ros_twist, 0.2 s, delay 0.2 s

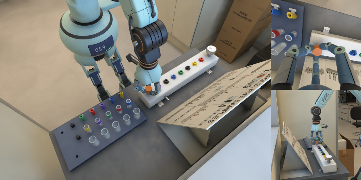R 469 8 68, 0 0 -100, 30 95 0, 20, tips 0 -14 146, 19 9 145, -17 9 146. Base. Camera 746 -203 592, -48 27 -83, 56 83 -5

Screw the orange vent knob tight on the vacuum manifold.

twist: {linear: {x: -0.007, y: 0.002, z: 0.000}, angular: {x: -0.01, y: 0.01, z: -1.83}}
gripper: {position: 0.018}
thumb: {thumb_x: 0.000, thumb_y: 0.000, thumb_z: 0.000}
index: {index_x: 0.000, index_y: 0.000, index_z: 0.000}
middle: {middle_x: 0.000, middle_y: 0.000, middle_z: 0.000}
cmd_vel: {linear: {x: 0.000, y: 0.000}, angular: {z: 0.00}}
